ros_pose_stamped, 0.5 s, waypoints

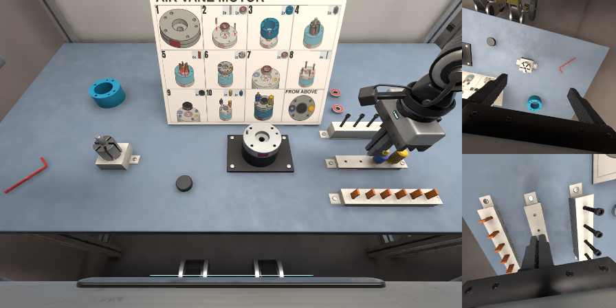R 363 -313 65, 0 0 -100, 100 0 0, 3. L 324 331 303, 0 0 -100, 0 100 0, 110. Base. Head 0 57. Camera 110 0 438, 54 0 -84, 0 -100 0
right_pose: {position: {x: 0.3628, y: -0.3129, z: 0.0654}, orientation: {x: 0.709, y: 0.706, z: 0.003, w: 0.001}}
right_gripper: {position: 0.0034}
left_pose: {position: {x: 0.3240, y: 0.3315, z: 0.3030}, orientation: {x: -0.001, y: 1.000, z: 0.000, w: 0.000}}
left_gripper: {position: 0.1100}
base: {forward: 0.0000, left: 0.0000, turn_left: 0.000}
head: {pan: 0.000, tilt: 1.000}

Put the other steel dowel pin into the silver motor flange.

right_pose: {position: {x: 0.3760, y: -0.2484, z: 0.1168}, orientation: {x: 0.709, y: 0.705, z: 0.001, w: 0.000}}
right_gripper: {position: 0.0004}
left_pose: {position: {x: 0.3241, y: 0.3315, z: 0.3032}, orientation: {x: -0.001, y: 1.000, z: 0.000, w: 0.000}}
base: {forward: -0.0002, left: 0.0000, turn_left: 0.000}
head: {pan: 0.000, tilt: 0.998}
